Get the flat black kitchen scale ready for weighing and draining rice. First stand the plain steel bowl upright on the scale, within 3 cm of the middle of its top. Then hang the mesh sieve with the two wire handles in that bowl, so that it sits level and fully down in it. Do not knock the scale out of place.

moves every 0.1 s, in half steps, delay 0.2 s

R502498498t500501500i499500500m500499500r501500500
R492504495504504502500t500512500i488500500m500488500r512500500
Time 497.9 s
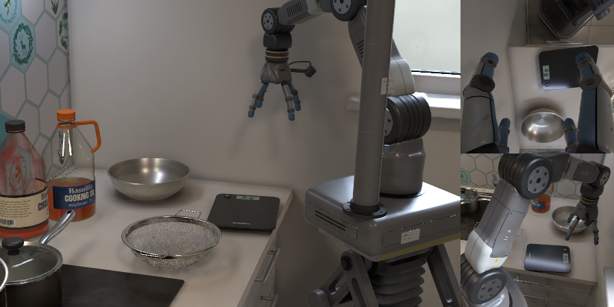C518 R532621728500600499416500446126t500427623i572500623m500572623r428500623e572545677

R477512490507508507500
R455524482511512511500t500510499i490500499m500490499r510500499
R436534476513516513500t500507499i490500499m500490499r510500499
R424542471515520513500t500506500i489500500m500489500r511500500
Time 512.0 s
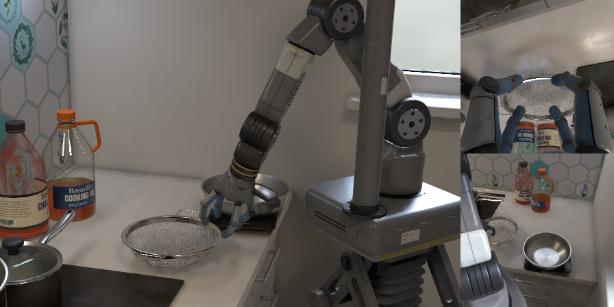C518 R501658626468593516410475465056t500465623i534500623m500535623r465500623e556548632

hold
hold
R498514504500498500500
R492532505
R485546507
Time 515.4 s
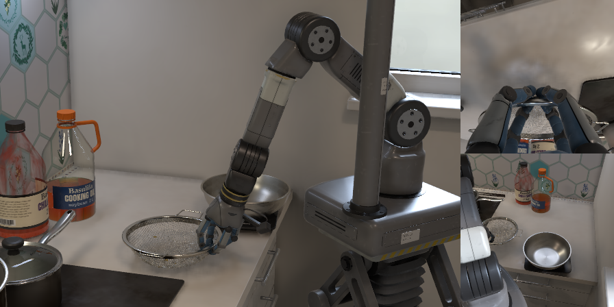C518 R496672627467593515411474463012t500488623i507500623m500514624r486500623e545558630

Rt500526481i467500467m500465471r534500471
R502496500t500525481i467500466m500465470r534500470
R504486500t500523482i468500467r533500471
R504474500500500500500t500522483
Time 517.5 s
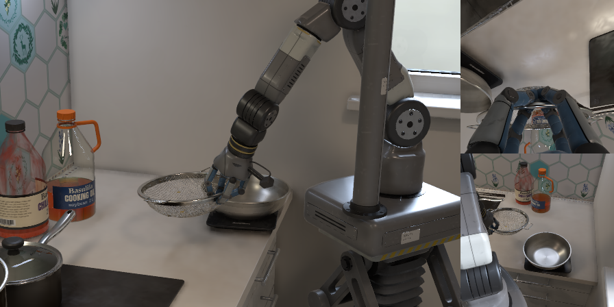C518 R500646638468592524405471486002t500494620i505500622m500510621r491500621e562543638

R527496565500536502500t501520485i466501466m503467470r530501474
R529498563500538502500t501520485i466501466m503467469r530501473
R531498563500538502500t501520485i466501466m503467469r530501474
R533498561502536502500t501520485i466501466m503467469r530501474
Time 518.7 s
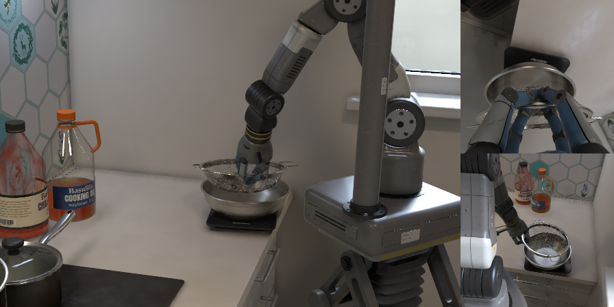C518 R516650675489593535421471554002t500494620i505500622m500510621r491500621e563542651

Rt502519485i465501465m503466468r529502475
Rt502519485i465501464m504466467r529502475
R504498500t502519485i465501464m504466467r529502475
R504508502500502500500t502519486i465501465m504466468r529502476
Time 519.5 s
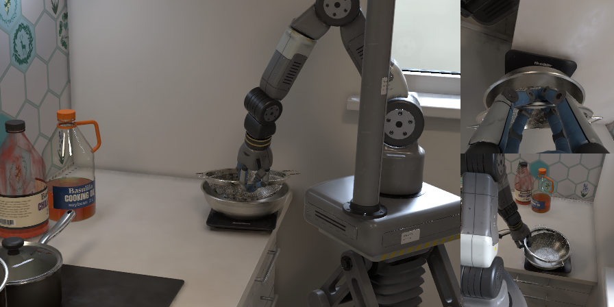C518 R517655676491594533422473557002t500494620i505500622m500510621r491500621e559544652

Rt502519486i465501464m504466468r529502476
Rt502519486i465501464m504467468r528502476
Rt502519486i465501464m504466468r528502477
R504498500498500500500t501515490i471501475m504472477r523502484
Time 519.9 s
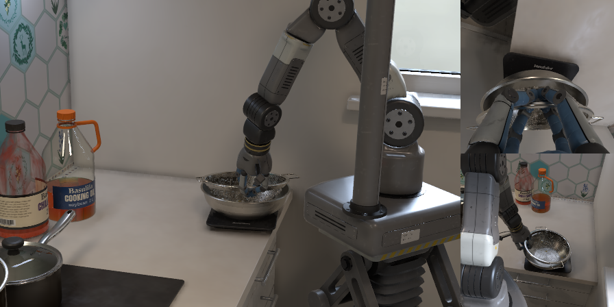C518 R517658677492594533423473557002t500494620i505500622m500510621r491500621e557546653

Rt500505497i489501493m502489494r508501495
Rt500499500i501500500m500501500r499500500
Rt500497500i503500500m500503500r497500500
Rt500496500i505500500m500505500r496500500
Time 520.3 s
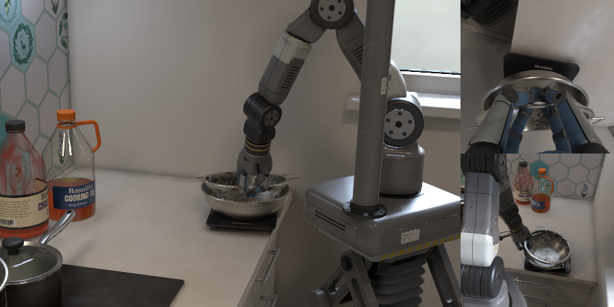C518 R517658677492594532423474558003t500493621i505500622m500510621r491500621e557545653

Rt500482501i522500500m500518501r482500501
Rt500480501i525500499m500519501r481500501
Rt500483500i517500500m500512501r488500501
Rt500495500i508500500m500503500
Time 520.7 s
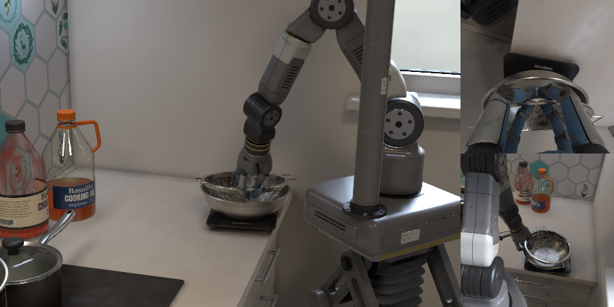C518 R517658677492594532423474558012t500488622i510500622m500514622r487500621e557545653

Rt500501501i500500501r499500501
hold
hold
R502496498
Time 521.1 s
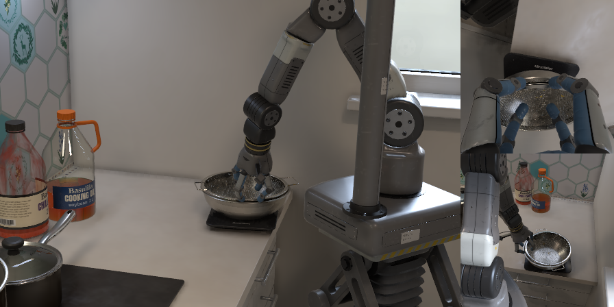C518 R517658677492594532423474558044t500471623i530500622m500528623r472500623e557545653

R505496490500496500500i499500500
R508494483500494500500
R508486481500494500500
R506476480498494500500
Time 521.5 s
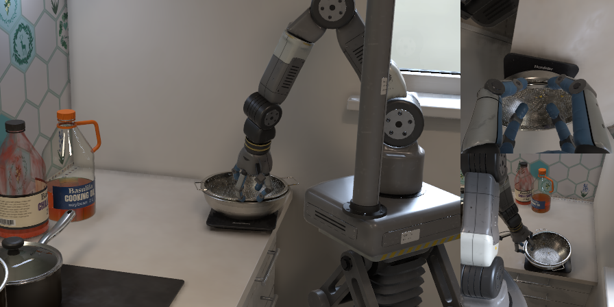C518 R517658676492594532422474557042t500472623i528500623m500528623r472500623e557545653

R506454482494494499500
R505432484490496497500
R507416485486494495500
R508414481484494495500
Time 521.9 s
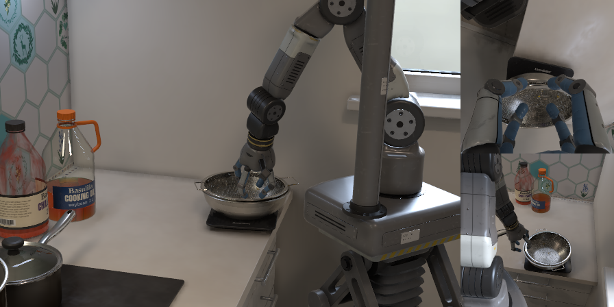C518 R518652671490595530419475553042t500472623i528500623m500528623r472500623e563542651

R506426482486494497500
R505442486490494497500
R503466494
R502488498498500498500
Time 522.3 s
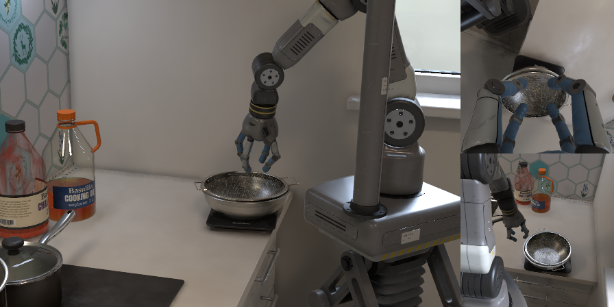C518 R519636667492598519416483552042t500472623i528500623m500528623r472500623e576536649

hold
hold
hold
hold
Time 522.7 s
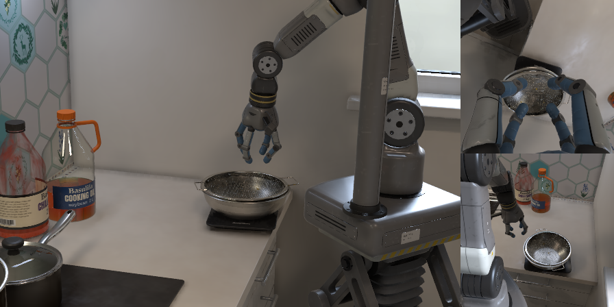C518 R519631666494598517415486551042t500472623i528500623m500528623r472500623e579536649

R504498502
hold
hold
hold
hold
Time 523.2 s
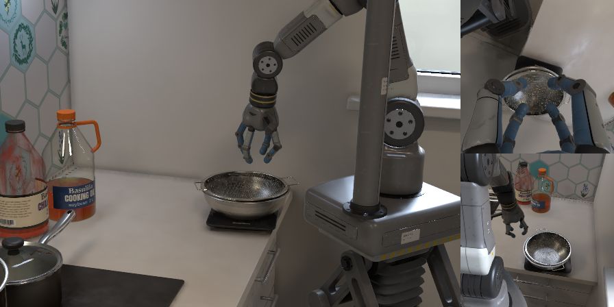C518 R520632666494598517415486551042t500472623i528500623m500528623r472500623e579536649

hold
hold
hold
hold
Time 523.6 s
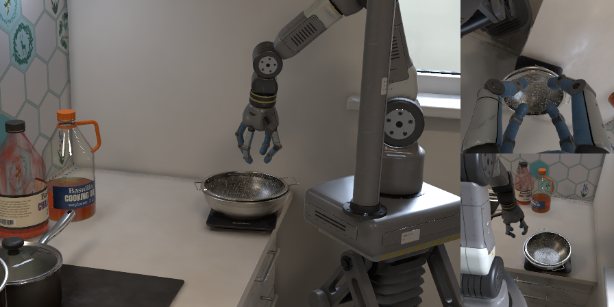C518 R520632666494598517415486551042t500472623i528500623m500528623r472500623e579536649

hold
hold
hold
hold
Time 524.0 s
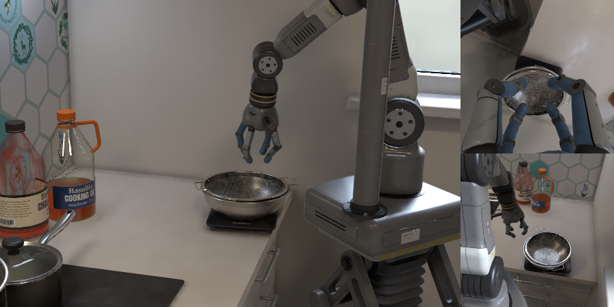C518 R520632666494598517415486551042t500472623i528500623m500528623r472500623e579536649

done
